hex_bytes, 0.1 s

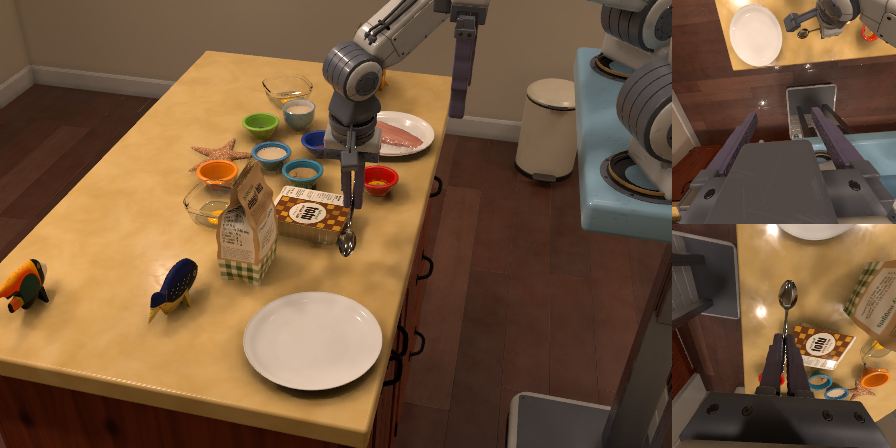R 34 663 989, 3 98 17, -99 0 16, 6. L 155 392 824, 0 100 0, 23 0 97, 80. Camera 776, 1 58 81, 100 -1 0

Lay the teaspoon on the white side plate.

92D80D8217FE8BE855FFF800800800800800800000
